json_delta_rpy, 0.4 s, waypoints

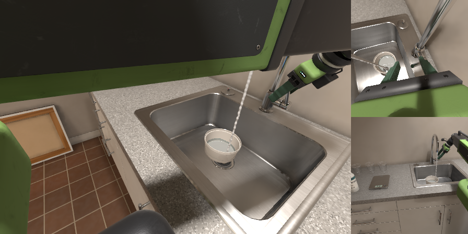R 45 -759 1024, 50 -27 -82, -16 -96 22, 63. Camera -144 -208 1235, 68 -48 -56, -56 -83 3

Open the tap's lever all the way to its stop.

{"arm": {"position": {"x": -76.9, "y": 18.9, "z": -1.8}, "rotation": {"roll": 0.9, "pitch": 0.2, "yaw": -0.5}}}
